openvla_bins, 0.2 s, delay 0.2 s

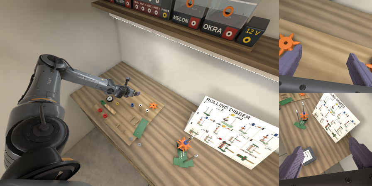R 535 340 98, -9 -15 98, 85 -52 0, 94. L -49 -18 934, 38 -4 92, 85 42 -33, 94. Base. Camera 838, 0 -61 -79

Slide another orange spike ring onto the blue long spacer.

128 128 128 128 128 128 255 107 111 154 129 115 110 255 128 128 128
